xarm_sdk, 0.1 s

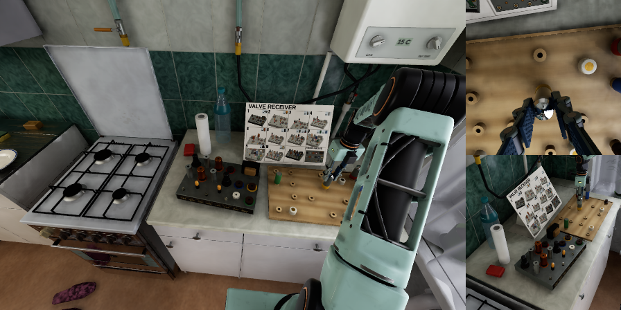R 558 -223 92, 0 1 -100, 15 -99 0, 28. Base. Camera 2 143 713, 72 7 -69, 10 -100 0
arm.set_servo_cartesian([558.3, -222.7, 91.9, -179.7, -0.2, 8.6])
arm.set_gripper_position(175)
base.move(0.0, 0.0, 0.0)

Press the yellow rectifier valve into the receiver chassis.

arm.set_servo_cartesian([558.3, -222.8, 101.9, -179.8, -0.2, 8.6])
arm.set_gripper_position(0)
base.move(-0.2, 0.0, 0.0)
